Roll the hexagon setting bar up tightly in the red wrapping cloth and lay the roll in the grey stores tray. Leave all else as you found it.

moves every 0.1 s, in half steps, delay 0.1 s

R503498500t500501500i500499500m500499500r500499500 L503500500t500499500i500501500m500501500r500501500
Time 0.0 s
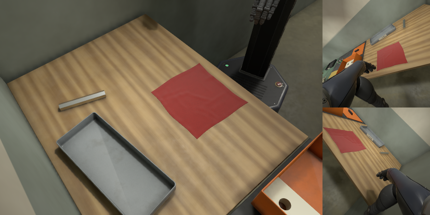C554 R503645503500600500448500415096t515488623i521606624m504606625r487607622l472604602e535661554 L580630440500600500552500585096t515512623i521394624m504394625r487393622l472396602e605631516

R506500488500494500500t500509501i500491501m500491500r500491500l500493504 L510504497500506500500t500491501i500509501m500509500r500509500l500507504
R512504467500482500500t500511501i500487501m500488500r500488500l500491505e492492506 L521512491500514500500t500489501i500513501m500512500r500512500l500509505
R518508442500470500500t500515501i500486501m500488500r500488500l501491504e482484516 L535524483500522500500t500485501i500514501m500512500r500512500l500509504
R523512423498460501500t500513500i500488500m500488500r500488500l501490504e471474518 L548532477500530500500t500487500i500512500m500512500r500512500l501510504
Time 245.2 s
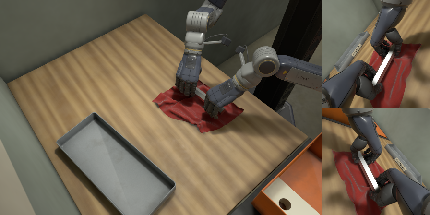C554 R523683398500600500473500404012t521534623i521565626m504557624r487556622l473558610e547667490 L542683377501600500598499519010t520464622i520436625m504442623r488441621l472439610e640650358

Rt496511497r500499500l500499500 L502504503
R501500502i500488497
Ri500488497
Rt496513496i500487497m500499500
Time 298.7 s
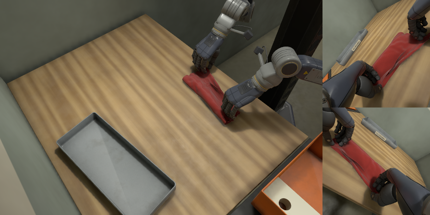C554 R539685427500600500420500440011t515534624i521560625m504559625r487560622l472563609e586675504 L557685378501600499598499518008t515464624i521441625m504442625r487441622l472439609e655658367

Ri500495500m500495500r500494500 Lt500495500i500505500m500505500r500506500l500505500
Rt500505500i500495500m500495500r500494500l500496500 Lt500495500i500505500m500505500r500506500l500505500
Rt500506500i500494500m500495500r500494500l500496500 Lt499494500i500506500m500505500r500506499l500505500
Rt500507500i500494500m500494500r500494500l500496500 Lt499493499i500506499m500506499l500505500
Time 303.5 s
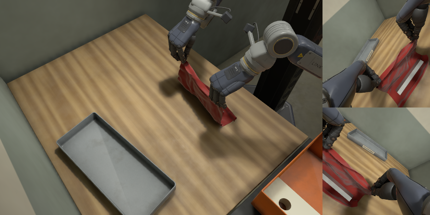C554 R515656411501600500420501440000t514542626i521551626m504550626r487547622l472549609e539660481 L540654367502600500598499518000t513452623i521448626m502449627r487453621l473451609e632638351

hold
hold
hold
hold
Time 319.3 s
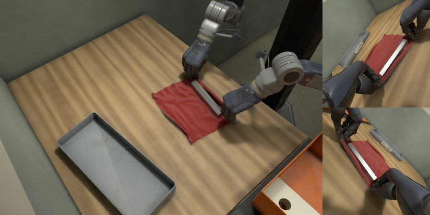C554 R527685418495600497437495423000t517550624i523550625m506550627r487547622l472549609e574675500 L553679369501600500599499512000t516460625i522448626m505450626r487453622l472452610e651655363

R503506500i495480490
hold
hold
Rt504528484
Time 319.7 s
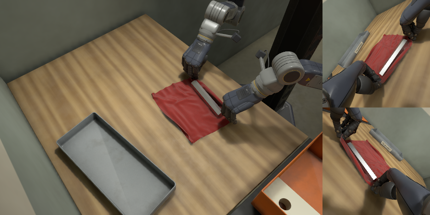C554 R528685418495600497437495423000t516552623i523550626m507547625r487547622l472549609e574675500 L553679369501600500599499512000t516460625i522448626m505450626r487453622l472452610e651655363

R503506500
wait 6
R501496502
R498492501500500497500
R497484500502500496500
R496478498503500495500 L501498502
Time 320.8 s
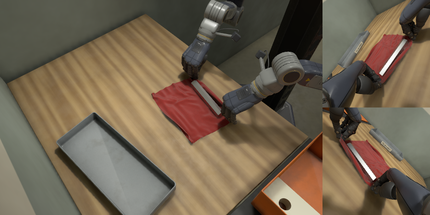C554 R527684418497600498437496423000t516552623i523550626m507547626r487547622l472549609e573675500 L553679369501600500599499512000t516460625i522448626m505450626r487453622l472452610e651655363

R493478498502500496500
R493482498502500496500
R497488500
hold
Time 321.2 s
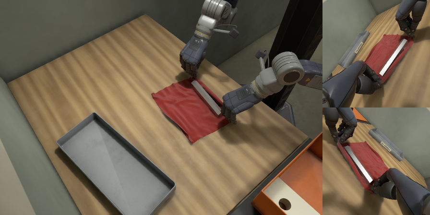C554 R526680417500600500437500423000t516552623i523550626m507547626r487547622l472549609e565674497 L553679369501600500599499512000t516460625i522448626m505450626r487453622l472452610e651655363

Rt499492502i498500500m497504500r500504500l500504500
hold
Rt498491501i499501500m497504501
hold
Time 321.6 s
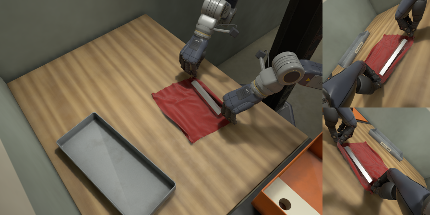C554 R526679417500600500437500423000t514550623i523551626m504547624r487550622l472552609e564673497 L553679369501600500599499512000t516460625i522448626m505450626r487453622l472452610e651655363

Rt499492500i500501500m499504502
Ri501502501
R500500500500502500500t499492501i502505502m498506503r500501500l500501500
R496500498498504504500t498487501i502509502m498510503r500506500l500506500
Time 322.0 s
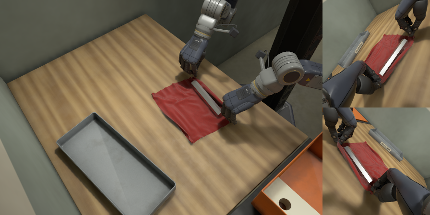C554 R526680417500600500437500423000t514548621i523550626m504546624r487551622l472553609e564673497 L553679369501600500599499512000t516460625i522448626m505450626r487453622l472452610e651655363

R492498496497508505500t498481501i501514502m497515503r501507500l500507500
R492498496495508507500t498481501i501513501m499515502r500511500l500510500
R492500496495508507500i500512500m500508500r500511501
R495502497497510505500t501496501i500508500m500507501r500507500l500507500
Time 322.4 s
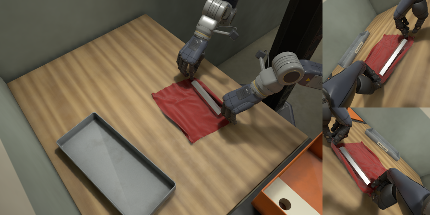C554 R524680416496600497433495426017t512530622i524561628m501562627r488560622l472562609e565674497 L553679369501600500599499512000t516460625i522448626m505450626r487453622l472452610e651655363

R496504498497508505500i499503499m500503500
R497506500t502501501i498500499
R497508500
R500508500
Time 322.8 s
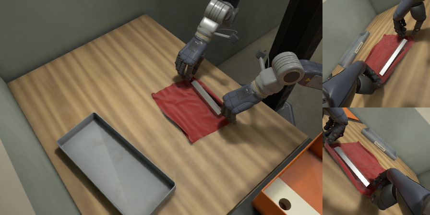C554 R523681415493600496430492429022t513528623i523565627m501565627r488565622l472567609e567674498 L553679369501600500599499512000t516460625i522448626m505450626r487453622l472452610e651655363

R501508502t501501501
R503510500i499499500
R503510500
R500508500i500499499m501500499
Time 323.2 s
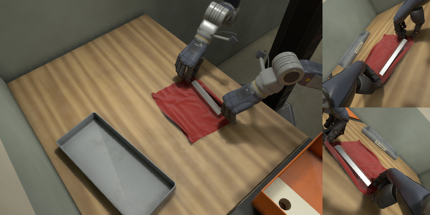C554 R523683415493600496430492429021t514529624i522565626m502565627r488565622l472567609e568674498 L553679369501600500599499512000t516460625i522448626m505450626r487453622l472452610e651655363

R500506500i500500499
hold
Rm501500500
Rt501500500
Rm501499499
R501500502m501499499
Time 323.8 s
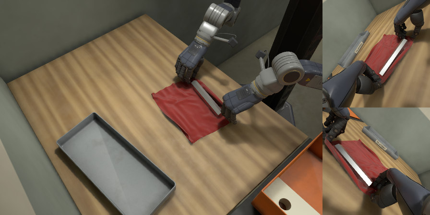C554 R523684414493600496430492429021t515529624i521565625m503565626r488565622l472567609e569674498 L553679369501600500599499512000t516460625i522448626m505450626r487453622l472452610e651655363

R501502502
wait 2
R502502503
R504502505
R508502507t501500501
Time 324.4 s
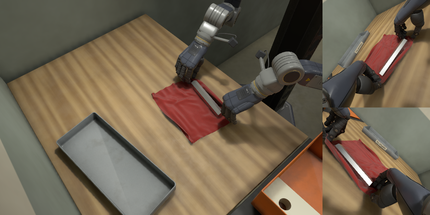C554 R523684415493600496430492429019t515530624i521565625m504564625r488565622l472567609e569674499 L553679369501600500599499512000t516460625i522448626m505450626r487453622l472452610e651655363

R511502507t501499501
R513504507
R516504508t501496501
R516504510
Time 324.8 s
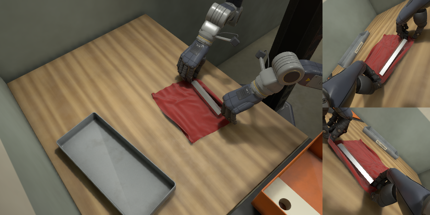C554 R525684416493600496430492430017t515533624i521565625m504564625r488565622l472567609e572675499 L553679369501600500599499512000t516460625i522448626m505450626r487453622l472452610e651655363

R516504510t500494501
R513504507
R511506507t500493501
R508506507t500493501
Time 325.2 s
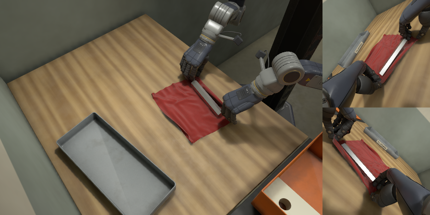C554 R527684417492600496430492429018t515532624i521565625m504564625r488565622l472567609e575675500 L553679369501600500599499512000t516460625i522448626m505450626r487453622l472452610e651655363

hold
Rt500492501
hold
Rt500492502
R501506502502500499500t500494501r500498500l500498500
R501508502503500495500t500502500i500498500m500499500r500494500l500494500
